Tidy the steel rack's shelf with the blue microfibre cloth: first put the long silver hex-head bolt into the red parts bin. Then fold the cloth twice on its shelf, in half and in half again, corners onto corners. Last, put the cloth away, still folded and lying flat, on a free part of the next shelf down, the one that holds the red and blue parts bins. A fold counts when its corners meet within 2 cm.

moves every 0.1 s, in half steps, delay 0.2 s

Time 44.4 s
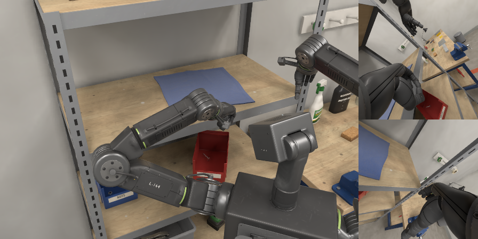C534 R597631493500600500534500594081t513490603i518589604m503590605r489590602l476588586e631610411 L537652471512596523435526428000t514467590i516458590m506463557r492465551l482466546e453642414

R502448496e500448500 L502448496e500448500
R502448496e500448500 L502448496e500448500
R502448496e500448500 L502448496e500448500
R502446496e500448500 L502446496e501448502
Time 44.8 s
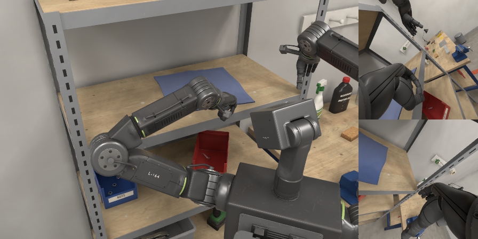C534 R597622493500600500534500594081t513490603i518589604m503590605r489590602l476588586e631601411 L537643471512596523435526428000t514467590i516458590m506463557r492465551l482466546e453633414

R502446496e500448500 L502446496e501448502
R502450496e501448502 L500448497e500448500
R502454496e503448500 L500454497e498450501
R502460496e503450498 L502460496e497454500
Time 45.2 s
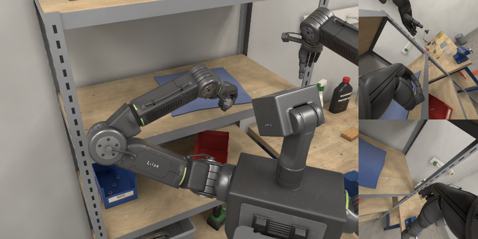C534 R597613493500600500534500594081t513490603i518589604m503590605r489590602l476588586e631592411 L537634471512596523435526428000t514467590i516458590m506463557r492465551l482466546e453624414

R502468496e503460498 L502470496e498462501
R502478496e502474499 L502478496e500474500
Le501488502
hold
